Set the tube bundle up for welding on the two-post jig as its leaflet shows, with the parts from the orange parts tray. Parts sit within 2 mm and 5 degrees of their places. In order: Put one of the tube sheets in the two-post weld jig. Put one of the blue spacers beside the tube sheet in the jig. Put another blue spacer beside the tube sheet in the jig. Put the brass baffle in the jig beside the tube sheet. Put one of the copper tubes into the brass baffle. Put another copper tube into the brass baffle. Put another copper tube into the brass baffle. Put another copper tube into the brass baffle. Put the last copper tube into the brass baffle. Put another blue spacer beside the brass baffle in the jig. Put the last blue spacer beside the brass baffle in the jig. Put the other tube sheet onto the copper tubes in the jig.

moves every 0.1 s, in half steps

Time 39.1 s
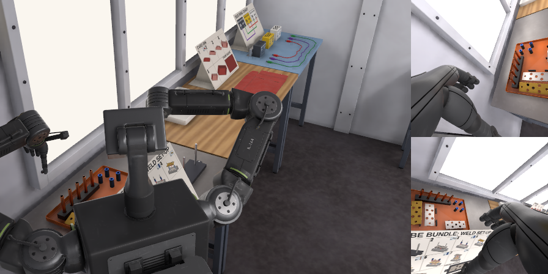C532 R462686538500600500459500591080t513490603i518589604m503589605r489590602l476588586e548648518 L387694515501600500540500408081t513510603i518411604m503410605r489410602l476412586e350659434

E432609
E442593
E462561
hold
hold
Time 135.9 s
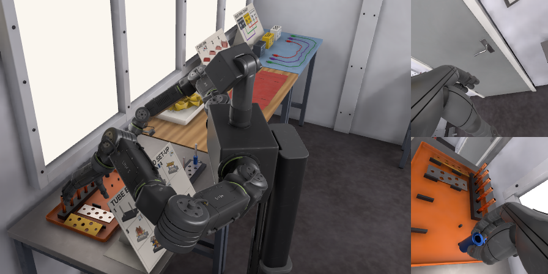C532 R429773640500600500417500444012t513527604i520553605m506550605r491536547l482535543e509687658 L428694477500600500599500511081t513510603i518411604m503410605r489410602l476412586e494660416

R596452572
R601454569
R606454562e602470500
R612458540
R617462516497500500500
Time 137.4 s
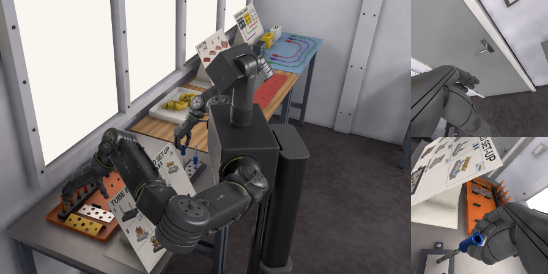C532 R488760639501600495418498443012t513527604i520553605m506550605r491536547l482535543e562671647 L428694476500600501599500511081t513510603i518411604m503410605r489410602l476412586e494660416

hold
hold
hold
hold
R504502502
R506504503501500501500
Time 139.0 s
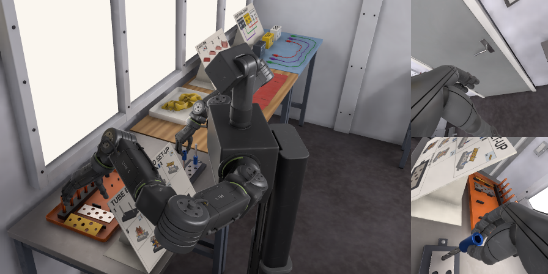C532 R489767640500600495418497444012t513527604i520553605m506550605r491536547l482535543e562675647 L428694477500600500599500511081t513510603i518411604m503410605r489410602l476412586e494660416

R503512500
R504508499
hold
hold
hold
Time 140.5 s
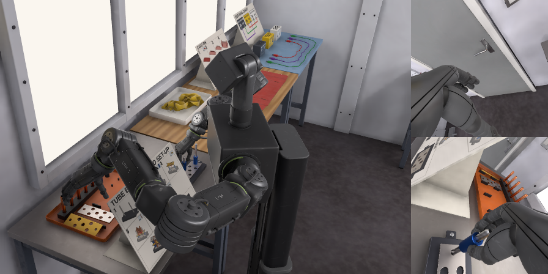C532 R489781640500600495418497444012t513527604i520553605m506550605r491536547l482535543e558684650 L428694477500600501599500511081t513510603i518411604m503410605r489410602l476412586e494660416

R503534497
R503524500
hold
hold
R503500497
hold
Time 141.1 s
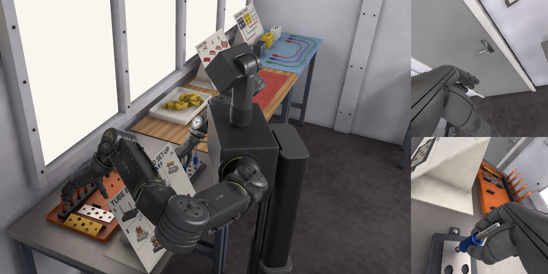C532 R489785640500600495418497444012t513527604i520553605m506550605r491536547l482535543e556688651 L428694477500600500599500511081t513510603i518411604m503410605r489410602l476412586e494660416

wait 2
Rt501505499i500497499m500498500
Rt500499500i500499500m500499500
Ri500501500m500501500
Rt500498500i500502500m500502500
Rt500498500i500503500m500503500
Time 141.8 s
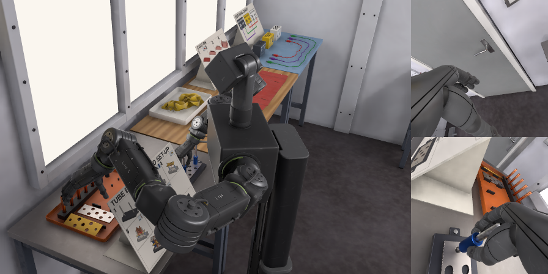C532 R489785640500600495418497443015t512525604i520554606m506551605r491536547l482535543e556688651 L428694477500600500599500511081t513510603i518411604m503410605r489410602l476412586e494660416

Rt500497500i500503500m500503500
Rt500493500i500507500m500509500r500499503l500499503
hold
Rr500498506l501498505
Rl500500503
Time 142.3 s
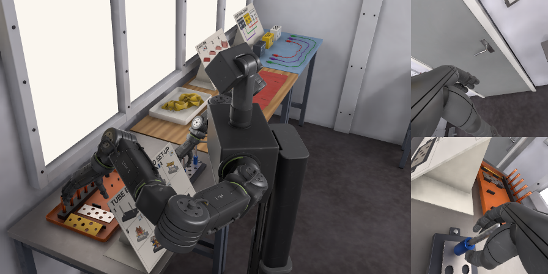C532 R489785640500600495418497444030t512518604i520561605m506561605r491535550l482534546e556688651 L428694477500600500599500511081t513510603i518411604m503410605r489410602l476412586e494660416

Rt500499500r500500503
Rr500500502l500500501
Rl500500501
Rr500500502
Rl500500501
Rl501499502
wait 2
R503486500t500499500m500501500
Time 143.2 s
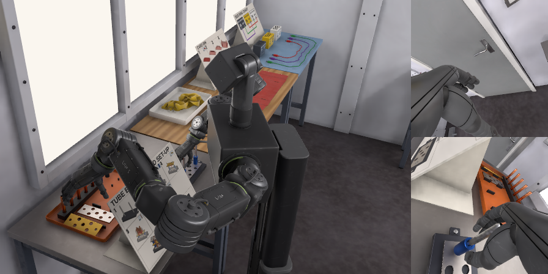C532 R489785640500600495418497444031t512517604i520562605m506561605r491534555l482533550e556688651 L428694477500600500599500511081t513510603i518411604m503410605r489410602l476412586e494660416

R503470500i500501500
R503448500
R501430499t500499500m500501500
R501420499
R503418497t500498500i500501500m500501500
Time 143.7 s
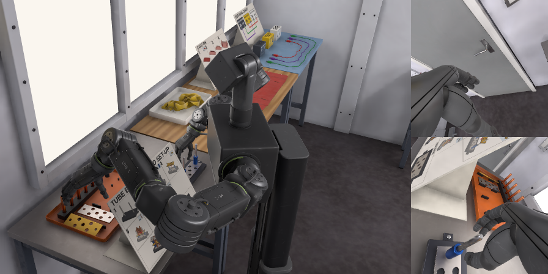C532 R489774640500600495418497444034t512516604i520563606m506563605r491534555l482533550e559681650 L428694477500600500599500511081t513510603i518411604m503410605r489410602l476412586e494660416

R503434497
R503452497500500500500
R501472499
hold
hold
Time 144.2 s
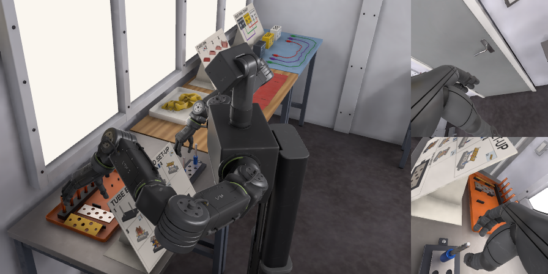C532 R489766640500600495417497444036t512515604i520564606m506563605r491534555l482533550e562675648 L428694477500600500599500511081t513510603i518411604m503410605r489410602l476412586e494660416

R501498499
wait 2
R481498507500498500500
R461496517501494501500
R428494532503490500500
R403494543504486502500
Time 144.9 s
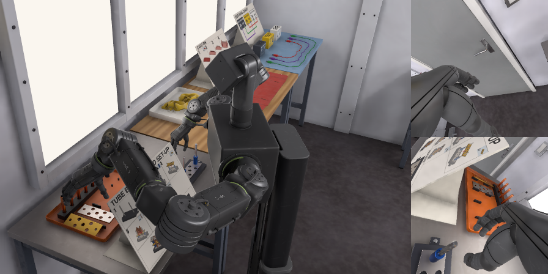C532 R482766643500600496420498441036t512515604i520564606m506563605r491534555l482533550e558676650 L428694476500600501599500511081t513510603i518411604m503410605r489410602l476412586e494660416

R383492548506484500500
R374494547506482500500
R373494538506478500500
R374496521506472500500
R380498487504470502500
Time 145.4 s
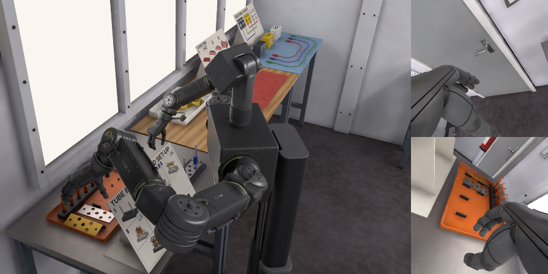C532 R458765651501600499430500429036t512515604i520564606m506563605r491534555l482533550e536682658 L428694477500600500599500511081t513510603i518411604m503410605r489410602l476412586e494660416

R385502452504472502500
R396506422503476503500
R405508405501478501500
R414510397501480501500
R418512393501482501500
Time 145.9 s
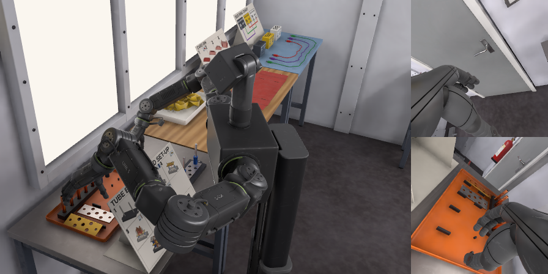C532 R437767635501600500442500418036t512515604i520564606m506563605r491534555l482533550e514686658 L428694477500600500599500511081t513510603i518411604m503410605r489410602l476412586e494660416

R421512390500482503500
R422512386499484501500
R427512385499482501500
R430514382500482500500
R432516382501484501500
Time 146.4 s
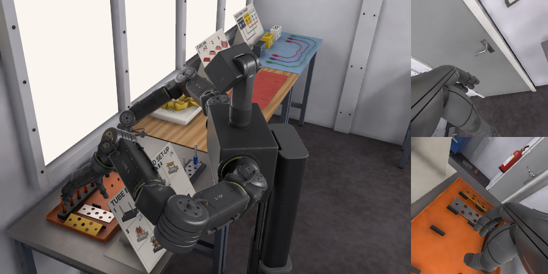C532 R421770613501600500453500412036t512515604i520564606m506563605r491534555l482533550e494690653 L428694477500600500599500511081t513510603i518411604m503410605r489410602l476412586e494660416

R434518381500488503500
R437524381500492503500
R440532381e404524434
R441540382
R441546385
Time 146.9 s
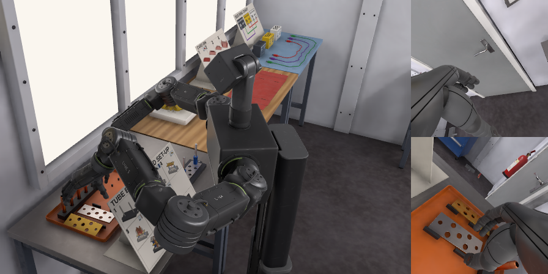C532 R408777590501600500457500410036t512515604i520564606m506563605r491534555l482533550e475695642 L428694477500600500599500511081t513510603i518411604m503410605r489410602l476412586e494660416

R444550388
R446554388
R449558388
R452560394
R461550415e457544405
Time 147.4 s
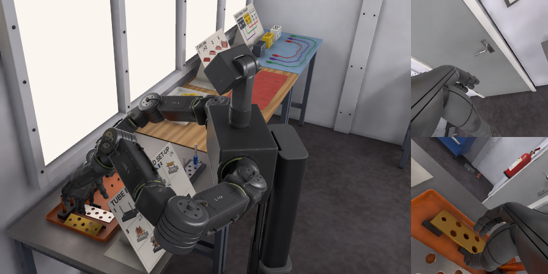C532 R397788568501600500457500410036t512515604i520564606m506563605r491534555l482533550e461704623 L428694476500600500599500511081t513510603i518411604m503410605r489410602l476412586e494660416

R473536440
R487520469
hold
R500502497
hold
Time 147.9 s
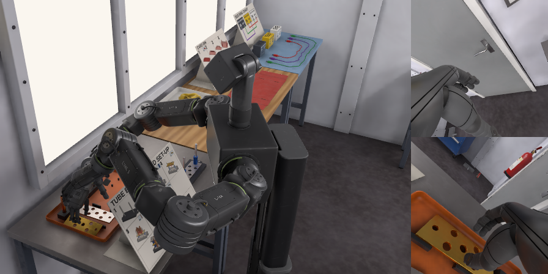C532 R394792562500600500457500410036t512515604i520564606m506563605r491534555l482533550e457708614 L428694476500600501599500511081t513510603i518411604m503410605r489410602l476412586e494659416

hold
hold
Rt504502500i500503500m499501500
Rt525514498i501518499m500510502r500499506l500500501
Rt542532488i502538491m499529502r499505527l499500514
Rt541548474i502545483m499553489r496539545l494518533
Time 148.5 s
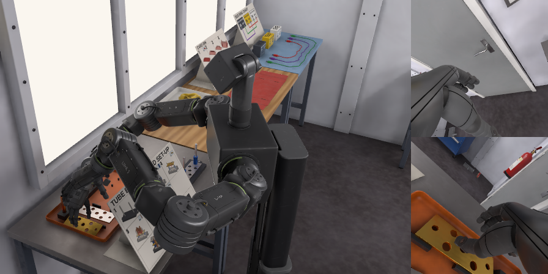C532 R394792562500600500457500410040t545533600i522590602m505582608r492534572l482532558e457708614 L428694476500600501599500511081t513510603i518411604m503410605r489410602l476412586e494659416

Rt518555463i501536481m498552481r494577529l486553531
Rt496545468i500522484m499531484r494578504l485566510
Rt488527480r499550486l487550493
Rt491511491i499501499m500500499r500517489
Rt497496504i495481515m499481511r501496502l498504497
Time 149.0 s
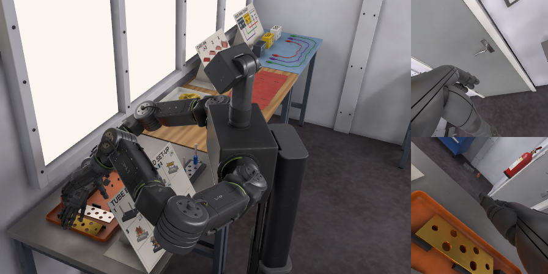C532 R394792562500600500457500410022t549586563i522618585m504622592r485616588l465599576e457708614 L428694476500600501599500511081t513510603i518411604m503410605r489410602l476412586e494659416

Rt495483510i492454524m499443511r502459513l502482509
Rt486470511i493433519m501420484r505426495l510449506
Rt475462502i497442507m502435462r505430468l514438484
Rt476467497i500466499m503469461r504458455l512454467
Rt484479496m501493480l507482469
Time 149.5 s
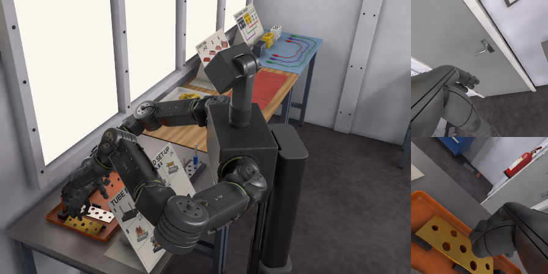C532 R394792562500600500457500410000t524544571i514546606m505537566r491534562l480533561e457708614 L428694476500600501599500511081t513510603i518411604m503410605r489410602l476412586e494659416

Rt492491497i500496499m500499493l504497486
Rt496496498i500496499l501500495
R501502501t497498498i500496499l501500497
R503508503t498498498l500500497
R503516506
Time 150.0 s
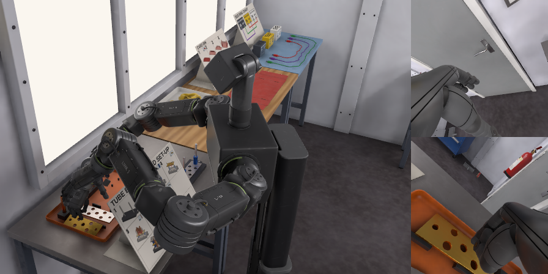C532 R394793562500600500457500410000t518537568i514541605m505537562r492534556l481533551e457709614 L428694476500600501599500511081t513510603i518411604m503410605r489410602l476412586e494659416

R503524506
R503528509
R503524506
R503516506
hold
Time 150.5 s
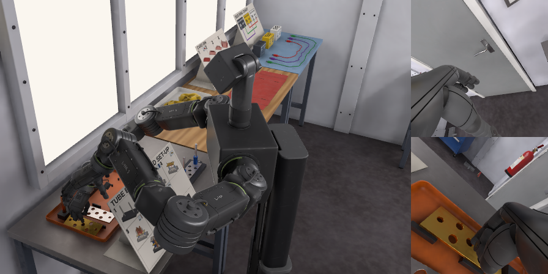C532 R394797563500600500457500410000t518537567i514541605m505537562r492534556l481532550e458713612 L428694476500600501599500511081t513510603i518411604m503410605r489410602l476412586e494659416

hold
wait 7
R501500499
R501504499
R502506496
R500508497
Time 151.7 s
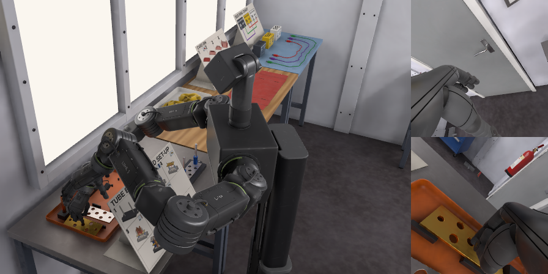C532 R394798563500600500457500410000t518537567i514541605m505537562r492534556l481532550e458714612 L428694476500600501599500511081t513510603i518411604m503410605r489410602l476412586e494659416

R500510497
R501510499
R503510500
hold
R504504502
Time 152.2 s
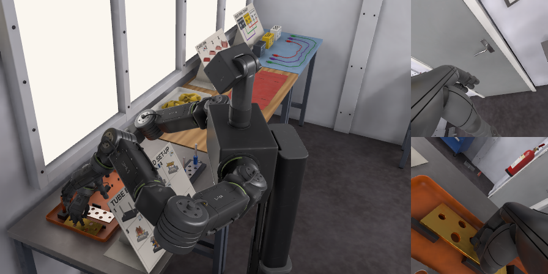C532 R394800563500600500457500410000t518537567i514541605m505537562r492534556l481532550e458715610 L428694476500600501599500511081t513510603i518411604m503410605r489410602l476412586e494659416

R504502502
R506500503
R508498503
R510498505
R513498505
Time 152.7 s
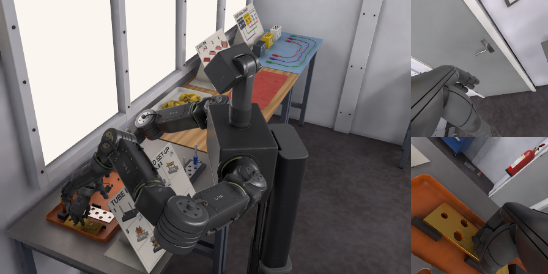C532 R394801563500600500457500410000t518537567i514541605m505537562r492534556l481532550e459716611 L428694476500600501599500511081t513510603i518411604m503410605r489410602l476412586e494659416

R513498507i500499500
R513496507
R513496507
R511496506i500498499
R511496506i500497499
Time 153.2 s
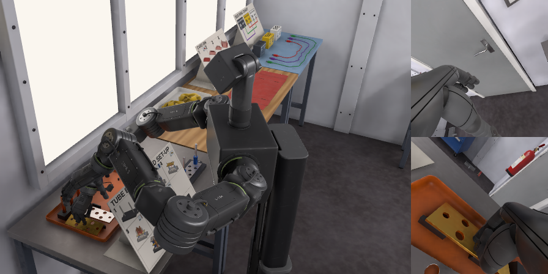C532 R396801565500600500457500410000t518537567i514542605m505537562r492534556l481532550e459715613 L428694476500600501599500511081t513510603i518411604m503410605r489410602l476412586e494659416

R511496506
R511496506i500499500
R513496505i501497499
R513496505i501496499
R513496505
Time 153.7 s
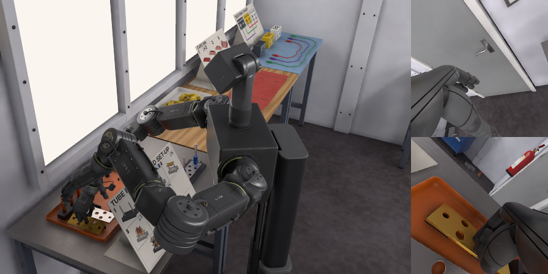C532 R398800565500600500457500410000t518537567i515541605m505537562r492534556l481532550e460714615 L428694476500600501599500511081t513510603i518411604m503410605r489410602l476412586e494659416

hold
Ri500497499
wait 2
R503498503
hold
R506496503
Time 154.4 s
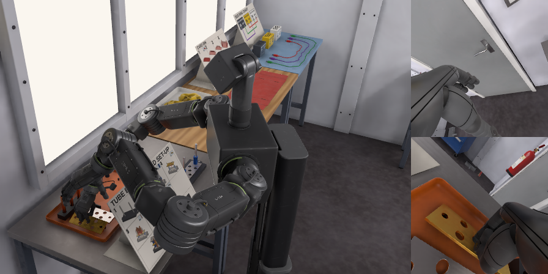C532 R399800566500600500457500410000t518537567i515540604m505537562r492534556l481532550e460713616 L428694476500600501599500511081t513510603i518411604m503410605r489410602l476412586e494659416

R506496503
R507496504
Ri500498499
R507496504
R507496504
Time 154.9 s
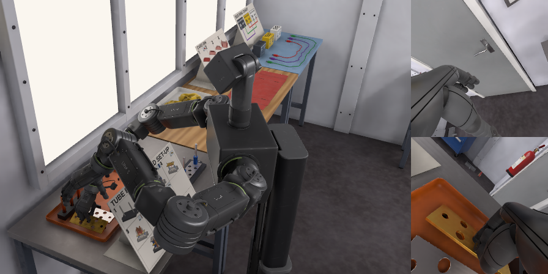C532 R399800566500600500457500410000t518537567i515539604m505537562r492534556l481532550e461713617 L428694476500600501599500511081t513510603i518411604m503410605r489410602l476412586e494659416

R507496504
R507496504
hold
R506496503
R506496503
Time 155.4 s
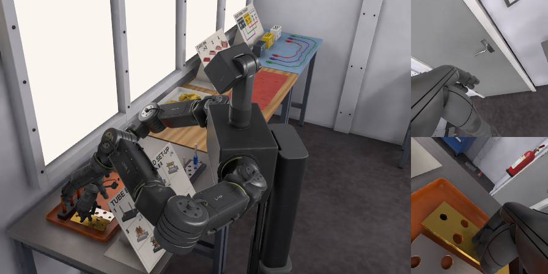C532 R400799567500600500457500410000t517537567i515538604m505537562r492534556l481532550e461713618 L428694476500600501599500511081t513510603i518411604m503410605r489410602l476412586e494659416

R506496503
hold
R504498502
R504498502i500501500
Ri499502501
hold
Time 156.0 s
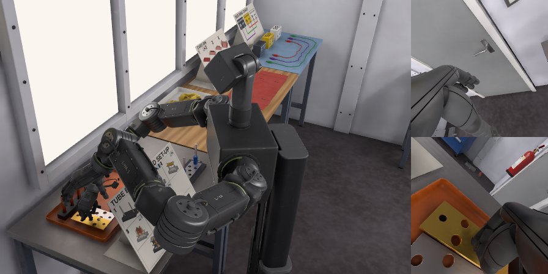C532 R401799568500600500457500410000t517537568i515538604m505537562r492534556l481532550e461712619 L428694476500600501599500511081t513510603i518411604m503410605r489410602l476412586e494659416

hold
R501498499i499503501
R500496497i500501500
R502494496
R502492496
R502492496i500499500
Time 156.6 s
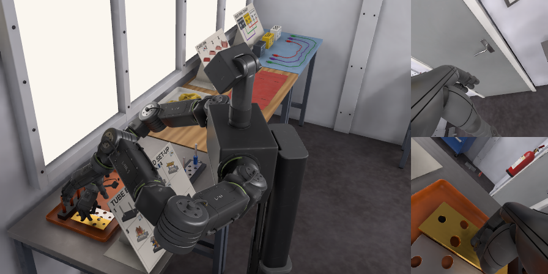C532 R401799567500600500457500410000t518537567i515539604m505537562r492534556l481532550e461712619 L428694476500600501599500511081t513510603i518411604m503410605r489410602l476412586e494660416

R501490499i499503501
Ri500502501
R503492500i500501500e493492498
R503490500500498500500
R501486501500496500500
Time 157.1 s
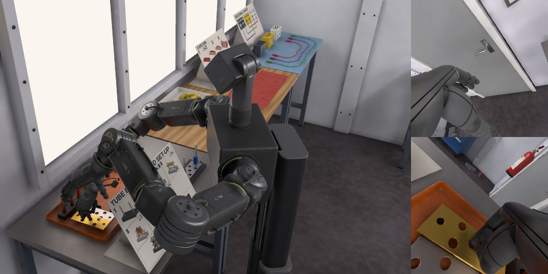C532 R400798567500600500457500410000t518537567i515540605m505537562r492534556l481532550e461710619 L428694476500600501599500511081t513510603i518411604m503410605r489410602l476412586e494660416

R503478503500494500500i500499500
R503474503500492500500i500499500
R503474503500492500500i500499500
R503480500500492500500
hold
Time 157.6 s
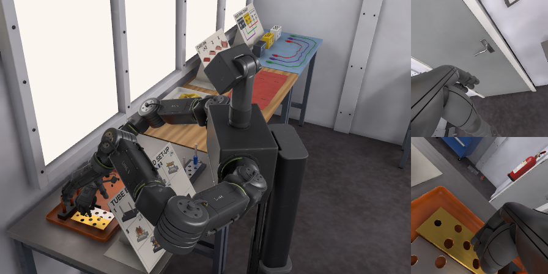C532 R400793568500600500462500408000t518537567i515540604m505537562r492534556l481532550e461708621 L428694476500600501599500511081t513510603i518411604m503410605r489410602l476412586e494660416

R503494500
hold
hold
Rt500500502i500503501m500500501
Rt499499515i499515504m500501510
Rt497484532i500528504m499512529
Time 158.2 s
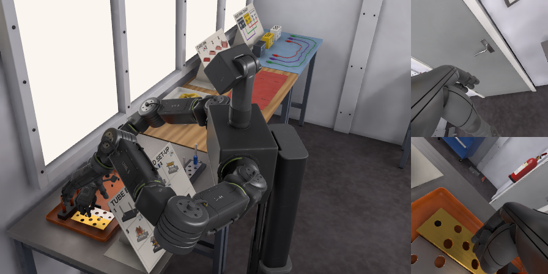C532 R401793568500600500463500407000t517537576i514547607m505536568r492534556l481532550e461708621 L428694476500600501599500511081t513510603i518411604m503410605r489410602l476412586e494660416

Rt496465534i502541500m499531539l501500500
Rt496456522i504536497m500548532
Rt498467507i505524496m501538515
Rt499482499i504510497m501524502
Rt500493498m501511499
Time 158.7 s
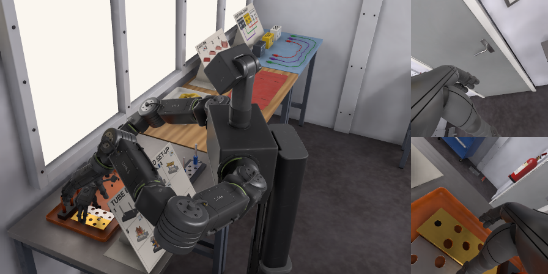C532 R401793568500600500463500407080t513493604i519588605m505583606r492534556l482532550e461708621 L428694476500600501599500511081t513510603i518411604m503410605r489410602l476412586e494660416

hold
hold
Ri500501500
hold
hold
hold
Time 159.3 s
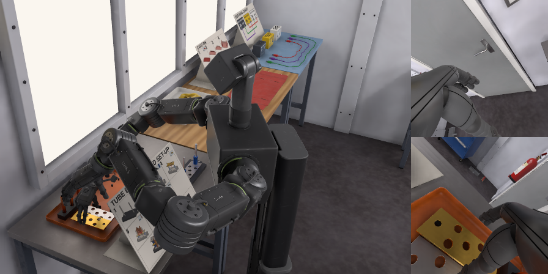C532 R401793568500600500463500407080t513489603i520590604m505589605r492534556l482532550e461708621 L428694476500600501599500511081t513510603i518411604m503410605r489410602l476412586e494660416

R503500500t500508501i500496501m500496500
R503502500t500510501i500492501m500492500
R503506500t500509501i500488501m500488500
R503510500t500506500i500495500m500495500
R503512500i500496500m500495500
R501512499t500506500i500499500m500498500r500500499
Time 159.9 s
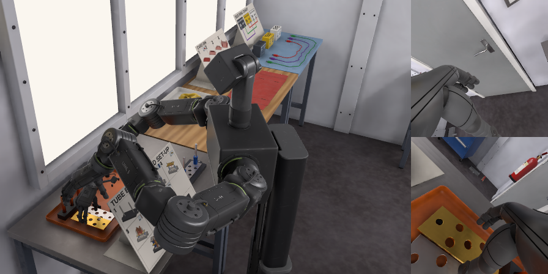C532 R401794568500600500463500407065t513501604i520579605m505579605r492534556l482532550e461709620 L428694476500600501599500511081t513510603i518411604m503410605r489410602l476412586e494660416

R501508499t500501500i500498500r500500499
Rm500499500r500501500
R503502500r500500501
hold
R503502500
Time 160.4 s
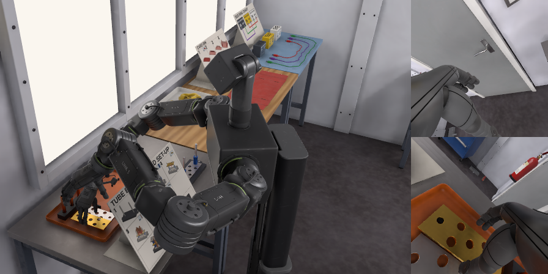C532 R400796567500600500463500407062t513502604i520577605m505577605r492534556l482532550e461710620 L428694476500600501599500511081t513510603i518411604m503410605r489410602l476412586e494660416

R504506499
R504510499
R503512500
R503514500
R501514501
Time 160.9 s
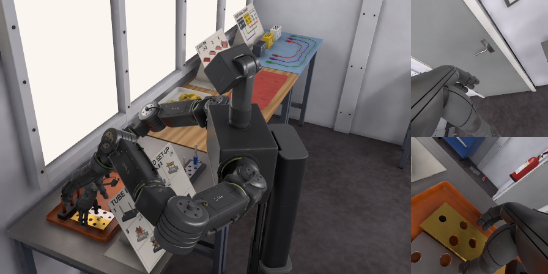C532 R401798567500600500463500407062t513502604i520577605m505577605r492534556l482532550e461712619 L428694476500600501599500511081t513510603i518411604m503410605r489410602l476412586e494660416

R503512500
R503508500
R501504499
hold
hold
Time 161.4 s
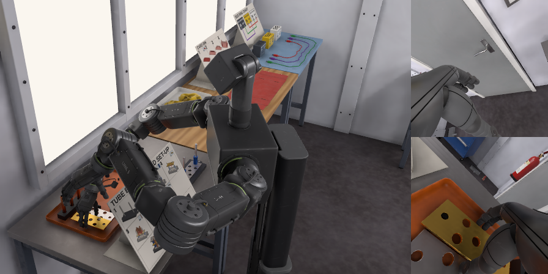C532 R401800567500600500463500407062t513502604i520577605m505577605r492534556l482532550e461714618 L428694476500600501599500511081t513510603i518411604m503410605r489410602l476412586e494660416

hold
Rt500504500i500497500m500497500
Rt500506500i500495500m500495500
Rm500495500
Rt500506500i500495500m500495500
R503498500t499500500i500495500m500495500
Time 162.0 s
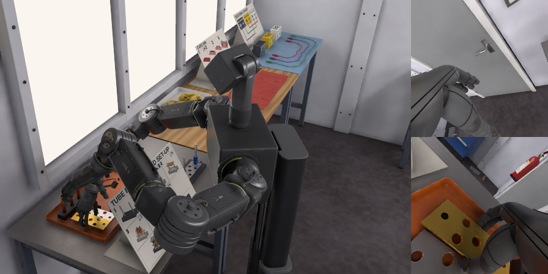C532 R401800567500600500463500407052t513507604i520572605m505572605r492534556l482532550e461714618 L428694476500600501599500511081t513510603i518411604m503410605r489410602l476412586e494660416

Ri500495500m500495500
Rt500503500i500499500m500499500r500500499
Rt501510500i500499500m500499500r500500498l500501499
Rt501515499i500498500m500498499r500500497l501500498
Ri500497500m500496499
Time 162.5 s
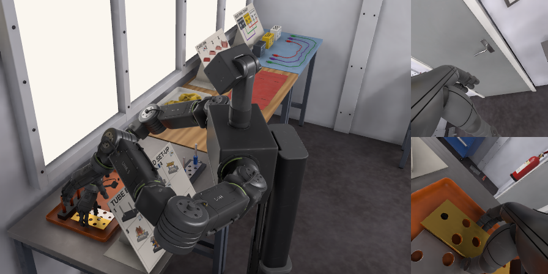C532 R401800567500600500463500407050t513508604i520571605m505571605r492534554l482533549e461714618 L428694476500600501599500511081t513510603i518411604m503410605r489410602l476412586e494660416

Ri500494500m500494499r500500497l501500498
Rt501511499m500493499l501500498
Rr500500498
Rr500500498l500500498
hold
Rt501516498i499492499m500492499r500500498l500500498
